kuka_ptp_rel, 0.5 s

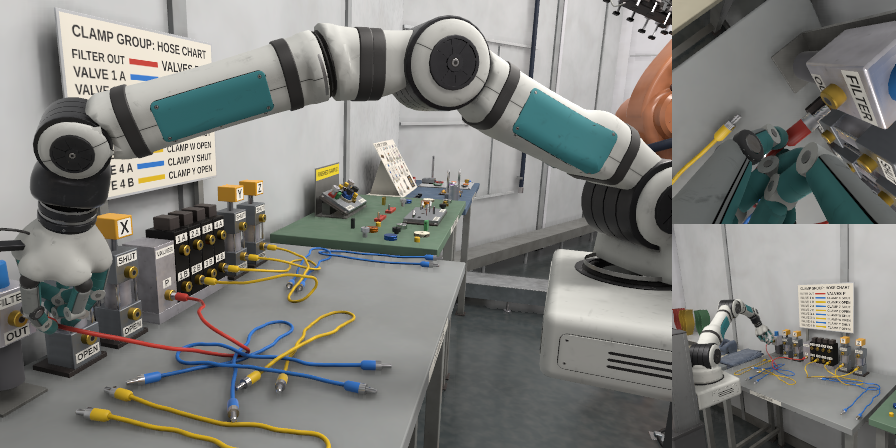R joints -37 55 52 -22 59 128, 729 405 134, 40 -10 -91, 10 -98 15, 16, tips 0 -8 148, -20 7 93, 16 22 147, -8 11 149, 12 4 124. Torso joints 670. Base. Camera 159 806 393, 40 -89 -22, -91 -41 1

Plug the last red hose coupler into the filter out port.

PTP_REL {A1 0.02, A2 0.83, A3 -0.84, A4 0.01, A5 0.01, A6 -0.03}
GRIP(1.3)
